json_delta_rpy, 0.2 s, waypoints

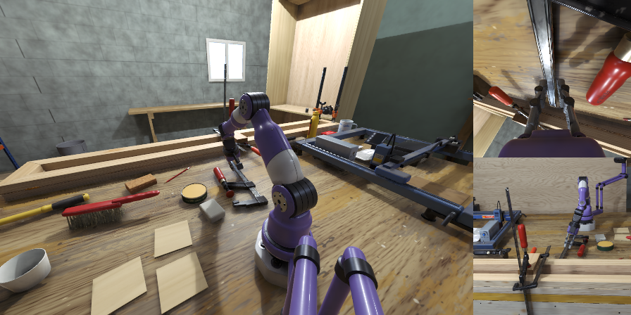R 249 -362 47, -1 -45 -89, 74 59 -31, 18. Camera 28 312 438, 27 -86 -43, -95 -30 0

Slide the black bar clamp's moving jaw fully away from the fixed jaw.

{"arm": {"position": {"x": 6.4, "y": -7.9, "z": -10.1}, "rotation": {"roll": 0.0, "pitch": 0.0, "yaw": 0.4}, "grip": 0.19}}
